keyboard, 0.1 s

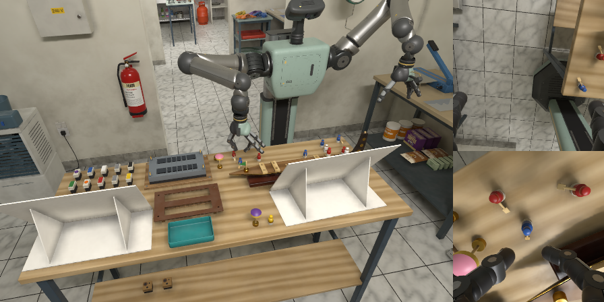R 39 749 1066, 0 100 0, 98 0 -20, 28, tips 0 -24 145, 23 102 129, 0 22 147, -23 100 131. L 748 584 1200, 0 100 0, -98 0 -20, 126, tips 0 76 145, 23 -102 129, 0 -74 147, -23 -102 129. Base. Camera 850, -2 58 81, 100 3 0

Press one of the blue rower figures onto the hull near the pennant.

R> f7 w1 q2 x1
